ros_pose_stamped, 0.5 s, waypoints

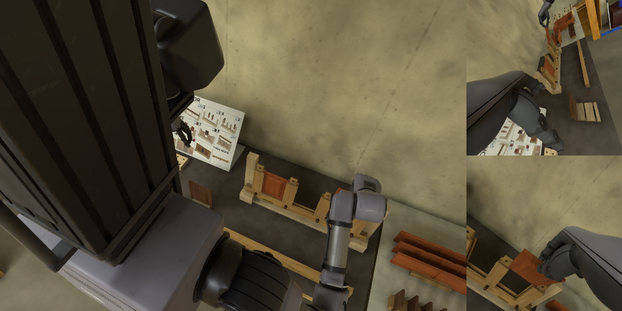R 554 -370 339, 28 1 -96, 96 7 28, 0, tips 15 39 124, 21 54 125, 5 54 125, -12 43 56, -28 40 51. L 440 260 373, 0 1 -100, -50 87 1, 96, tips 15 12 123, 26 -105 124, 5 -106 125, -16 -106 122, -40 -102 103. Base. Camera -131 -256 1141, 60 29 -74, 45 -89 2
right_pose: {position: {x: 0.5536, y: -0.3703, z: 0.3391}, orientation: {x: 0.676, y: 0.723, z: 0.101, w: 0.103}}
right_gripper: {position: 0.0000}
right_thumb: {thumb_x: 0.0148, thumb_y: 0.0392, thumb_z: 0.1241}
right_index: {index_x: 0.0210, index_y: 0.0541, index_z: 0.1248}
right_middle: {middle_x: 0.0050, middle_y: 0.0535, middle_z: 0.1246}
right_ring: {ring_x: -0.0118, ring_y: 0.0432, ring_z: 0.0559}
right_little: {little_x: -0.0278, little_y: 0.0405, little_z: 0.0509}
left_pose: {position: {x: 0.4399, y: 0.2601, z: 0.3735}, orientation: {x: 0.259, y: -0.966, z: -0.004, w: 0.000}}
left_gripper: {position: 0.0960}
left_thumb: {thumb_x: 0.0150, thumb_y: 0.0120, thumb_z: 0.1231}
left_index: {index_x: 0.0259, index_y: -0.1054, index_z: 0.1244}
left_middle: {middle_x: 0.0050, middle_y: -0.1062, middle_z: 0.1253}
left_ring: {ring_x: -0.0161, ring_y: -0.1063, ring_z: 0.1217}
left_little: {little_x: -0.0397, little_y: -0.1020, little_z: 0.1032}
base: {forward: 0.0000, left: 0.0000, turn_left: 0.000}

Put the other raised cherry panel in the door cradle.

right_pose: {position: {x: 0.5659, y: -0.3710, z: 0.3418}, orientation: {x: 0.683, y: 0.724, z: 0.066, w: 0.067}}
right_thumb: {thumb_x: 0.0204, thumb_y: 0.0737, thumb_z: 0.1060}
right_index: {index_x: 0.0191, index_y: 0.0338, index_z: 0.1143}
right_middle: {middle_x: 0.0050, middle_y: 0.0387, middle_z: 0.1162}
right_ring: {ring_x: -0.0117, ring_y: 0.0433, ring_z: 0.0560}
right_little: {little_x: -0.0276, little_y: 0.0406, little_z: 0.0509}
left_pose: {position: {x: 0.4399, y: 0.2600, z: 0.3735}, orientation: {x: 0.259, y: -0.966, z: -0.004, w: 0.001}}
base: {forward: 0.0000, left: 0.0001, turn_left: 0.000}
